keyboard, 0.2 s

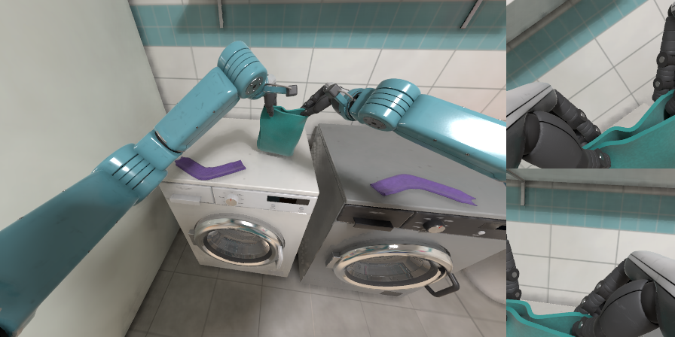R 152 188 489, -55 67 51, 32 -39 86, 0, tips 13 35 126, 21 50 126, 4 50 127. L 56 191 505, 23 90 38, -14 41 -90, 3, tips 15 -34 126, 22 -52 126, 3 -53 126. Base. Head 9 40. Camera 427, 0 65 76, 100 0 0

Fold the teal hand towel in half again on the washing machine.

R> d1 r10 w10 k2 j1 L> d2 r10 w10 k2 x3
